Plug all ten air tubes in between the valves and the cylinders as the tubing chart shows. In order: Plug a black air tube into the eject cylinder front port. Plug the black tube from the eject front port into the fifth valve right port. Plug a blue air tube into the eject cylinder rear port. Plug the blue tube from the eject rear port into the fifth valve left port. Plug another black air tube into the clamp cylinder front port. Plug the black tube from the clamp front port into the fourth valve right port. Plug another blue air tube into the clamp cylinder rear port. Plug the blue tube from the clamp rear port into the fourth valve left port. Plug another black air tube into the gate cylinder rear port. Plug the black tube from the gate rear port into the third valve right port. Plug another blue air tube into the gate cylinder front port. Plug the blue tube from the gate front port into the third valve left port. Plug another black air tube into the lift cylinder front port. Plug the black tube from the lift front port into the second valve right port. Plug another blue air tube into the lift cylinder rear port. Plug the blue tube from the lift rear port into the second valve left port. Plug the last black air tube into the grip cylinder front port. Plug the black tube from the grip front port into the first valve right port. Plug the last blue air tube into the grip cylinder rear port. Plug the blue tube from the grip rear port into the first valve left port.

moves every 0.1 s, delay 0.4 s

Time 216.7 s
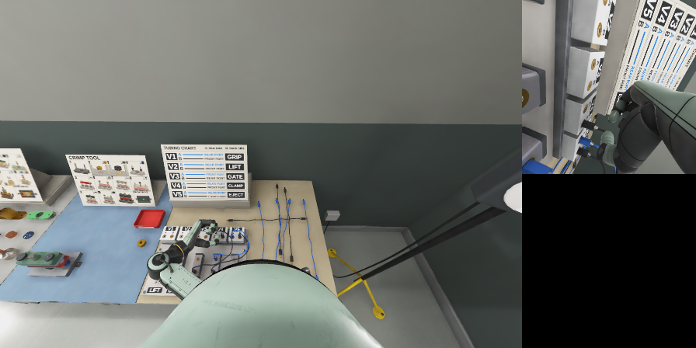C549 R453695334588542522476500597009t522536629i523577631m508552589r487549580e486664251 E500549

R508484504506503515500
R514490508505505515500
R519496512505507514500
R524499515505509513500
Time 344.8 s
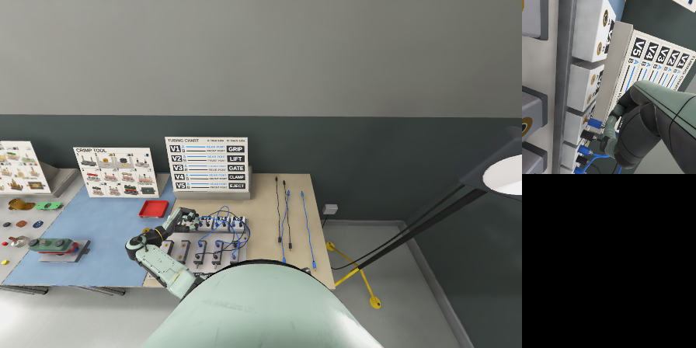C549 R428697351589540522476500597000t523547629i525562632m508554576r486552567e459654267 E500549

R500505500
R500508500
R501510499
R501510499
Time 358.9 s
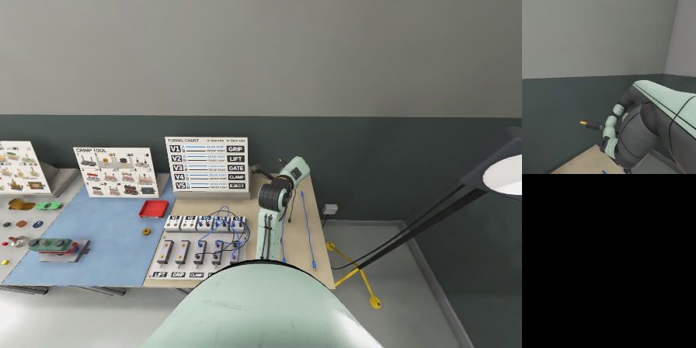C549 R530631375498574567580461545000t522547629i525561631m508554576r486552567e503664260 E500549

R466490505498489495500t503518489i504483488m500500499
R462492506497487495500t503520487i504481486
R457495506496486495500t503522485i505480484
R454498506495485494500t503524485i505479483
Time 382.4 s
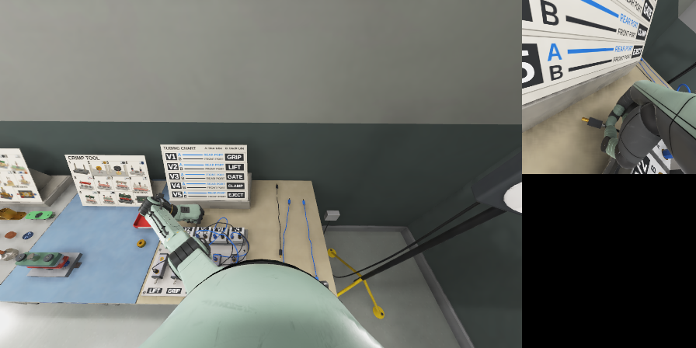C549 R416715360499600501595500532000t521548628i525560630m508554576r486551567e449638290 E500549

R501495500t505521487i505480484
Rt504517490i504483487m500501499r500501500
R500500500t503513493i503486491m500501498r500501499
Rt502509496i502490494
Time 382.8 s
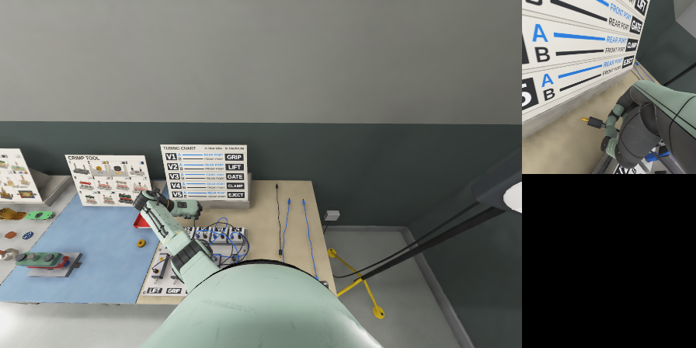C549 R415705360500600500595500532000t521548627i526560630m508554576r486551567e451640288 E500549

hold
R500499500501498501500m500500501r500500501
R500497499502496502500
R501494498503493502500
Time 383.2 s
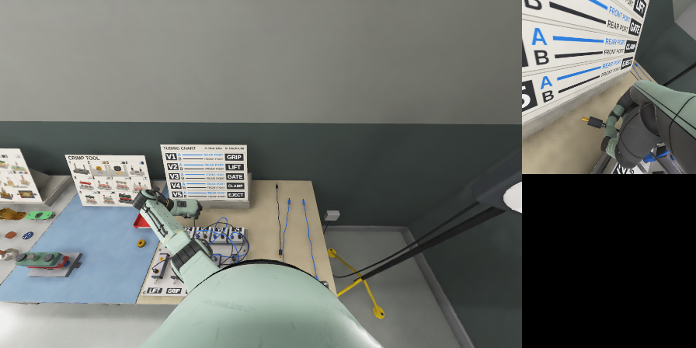C549 R416704361500600500595500532000t521548627i525560630m508555575r486552566e451640289 E500549

R500490498504489502500
R500488497504486501500t503510495i502489493
R500486496504484500500t503513493i503487491
R501484497503483498500t503515492i503485489
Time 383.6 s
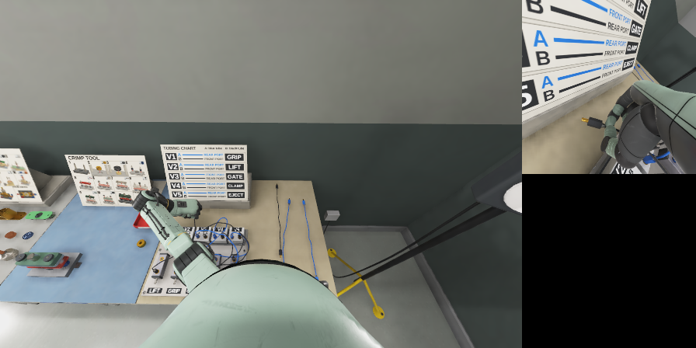C549 R415703360498600502593501536000t521548628i526560631m508555575r486552567e452642287 E500549

R501484497503483496500t504517490i504483487
R500485497503483494500t504519489i504481486
R499485497503483493500t505521487i505479484
R500485497502484493500
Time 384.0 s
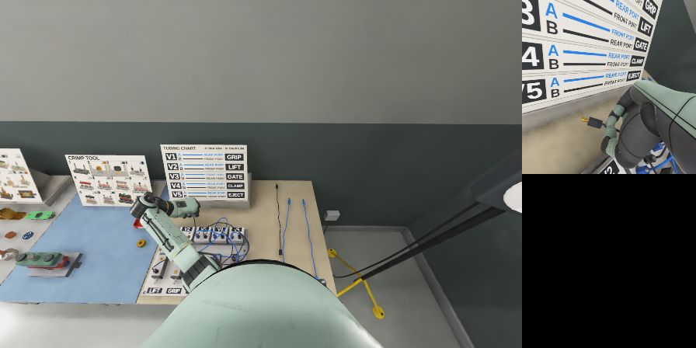C549 R415697359496600507583499556000t521548628i525560631m508555575r486552567e458649280 E500549

R500485497502484492500
R500486496502485491500
R499487494502485491500
R499489491502485490500
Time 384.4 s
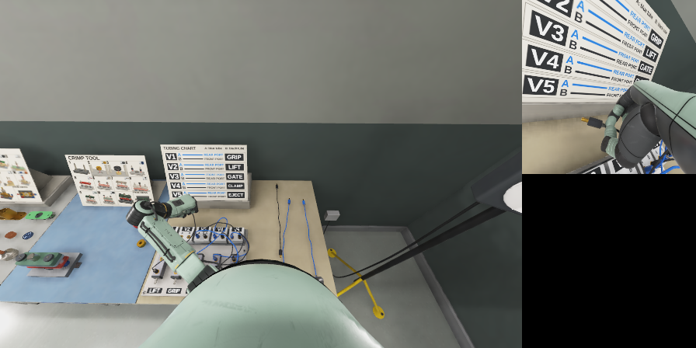C549 R416690358503599511565490576000t521549628i526560630m508555575r486552567e463653274 E500549

R499491490502486489500
R500492489502486489500
R499493488501486489500
R499493488501486488500
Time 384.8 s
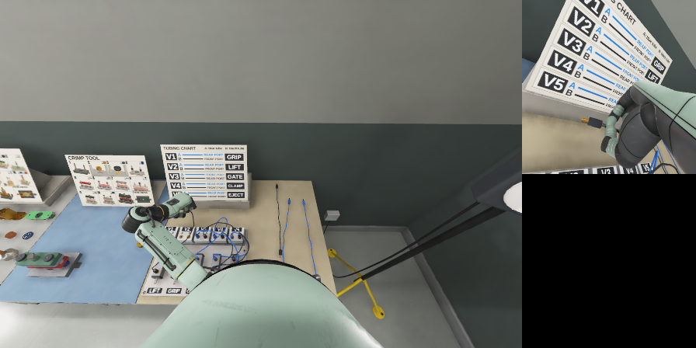C549 R416684356514598515543480588000t521549627i526560630m508555575r486552567e465655270 E500549

R499493489502487488500i505480485
R498493488502487488500t505520488
R499493488501488487500t504517490i504483487
R499494489501488487500t504513493i503486490m500500499r500500499
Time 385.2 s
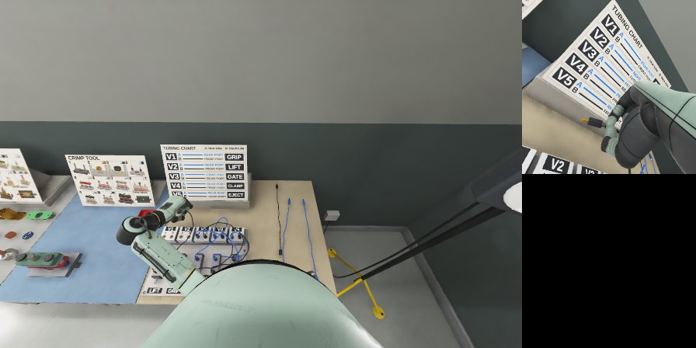C549 R416680351527594522518473594000t521549627i526560630m508555575r486552567e468658265 E500549

R499495489501488487500t503509496i502490493
R499498489501489486500
R499501491501490485500
R499504492500490485500m500500501r500500501
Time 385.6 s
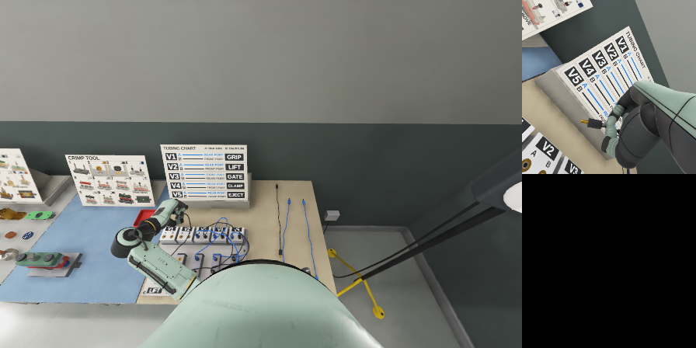C549 R416676347540587531494469595000t521549627i525560630m508555575r486552567e471660260 E500549

R499507492499491485500
R499508493500491484500
R499508493500491484500
R499508493499492484500
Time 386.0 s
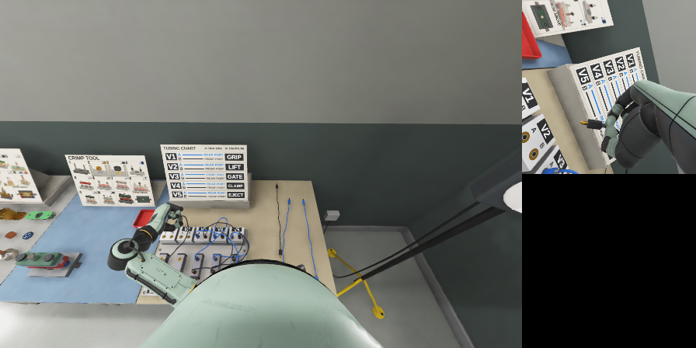C549 R416675343552576540471472592000t521548627i526561631m508555574r486552566e473661257 E500549

R499508493499492485500
R499508493500492485500
R499509493500492485500
R499512494500493487500
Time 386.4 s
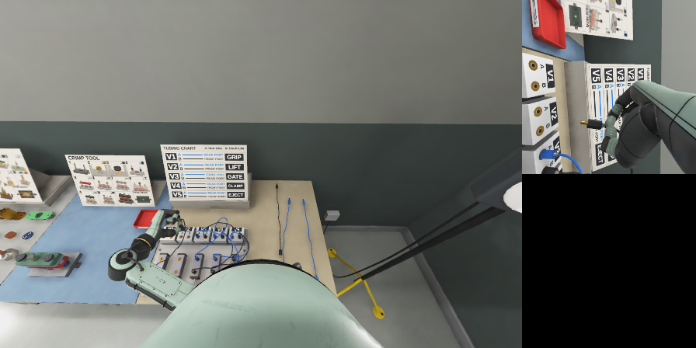C549 R416678340563562547453482586000t521548627i526561631m508555575r486552567e474662254 E500549

R500515496500495490500
R500517498500497494500
R500518499
R500515499
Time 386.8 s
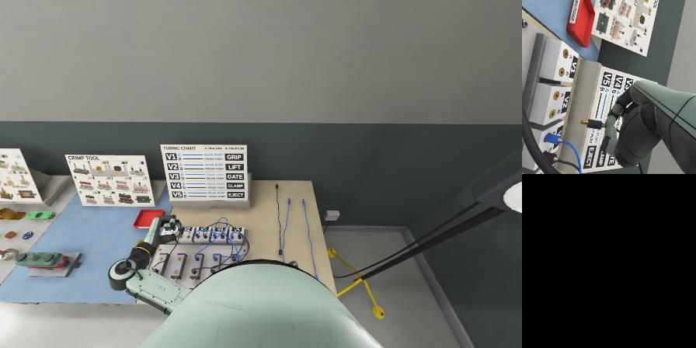C549 R416682337570546555440495580000t521548627i526561631m508555575r486552567e475662252 E500549

R500510500
hold
R500501500
hold
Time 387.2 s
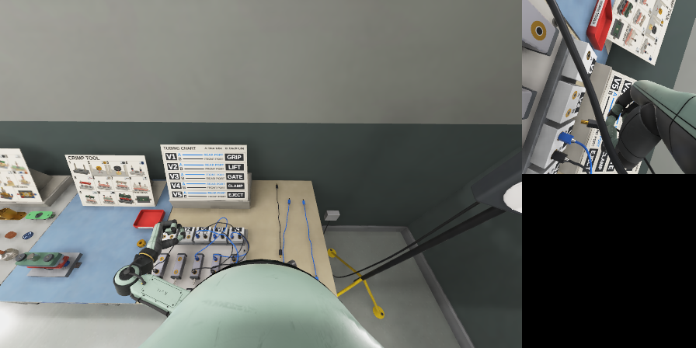C549 R416689336571540558437500578000t521548627i526561631m508555575r486552567e476662252 E500549

hold
hold
R500500500500500499500
hold
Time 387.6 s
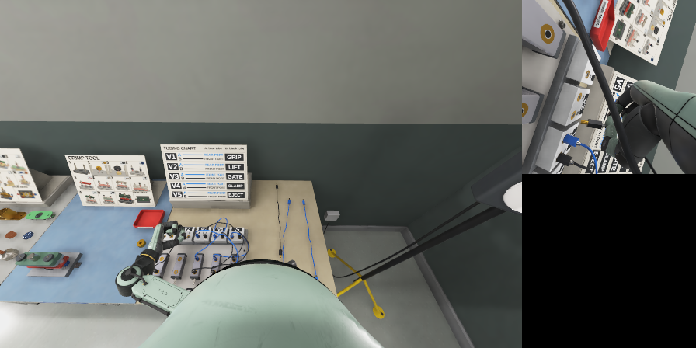C549 R415691336571541558437500578000t521548627i526561631m508555575r486552567e476662252 E500549

hold
Rt503510495i502489492
Ri502488492
Rt503511495
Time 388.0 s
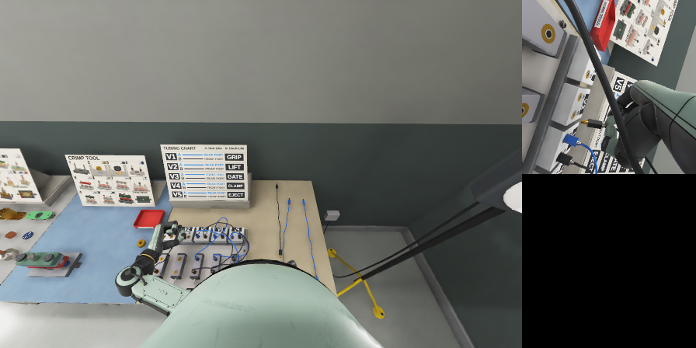C549 R415691336571540558437500578000t521548627i526561631m508555575r486552567e476662252 E500549

hold
hold
R501504504
R502508508
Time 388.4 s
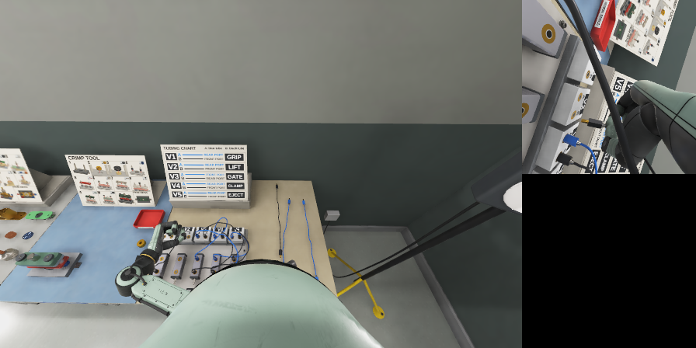C549 R415691336571540558437500578000t520548627i525561631m508555575r486552567e476662252 E500549

R502509509
R501508508
R501507505
R500506502
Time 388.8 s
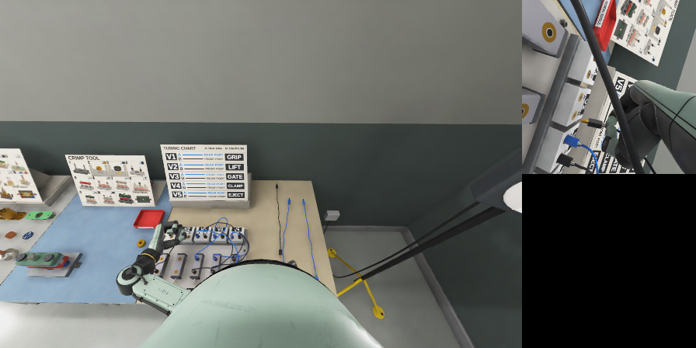C549 R416692337571540558437500578000t520548627i525561631m508555575r486552567e476662252 E500549

R500505500
R500505500
R500504499
R500503499t503509496i502489493
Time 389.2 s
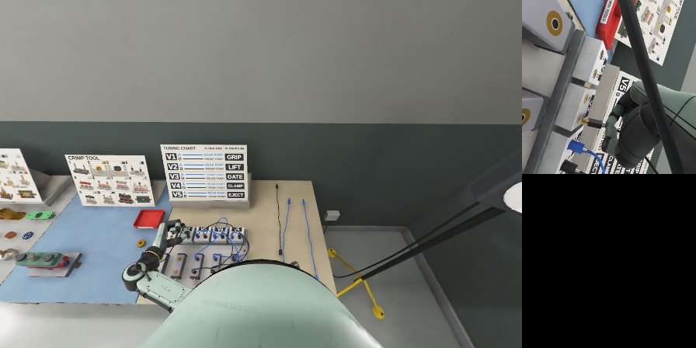C549 R416696340571540557437500578000t520548627i525561631m508555575r486552567e476662253 E500549

R501502496t504510495i503488492
R501501493t504513493i503486490
R501502492t504515492i503484488
R501502493t505517491i504482487
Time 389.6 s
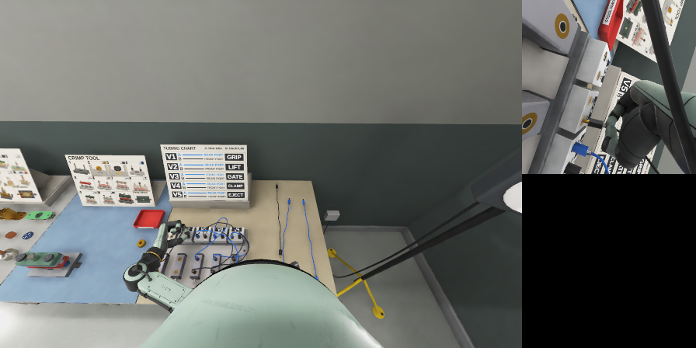C549 R416697340571540558437500578000t520548627i525561631m508555575r486552567e475662253 E500549

R501502495t505519489i504481485
Rt505521487i505479483
hold
hold
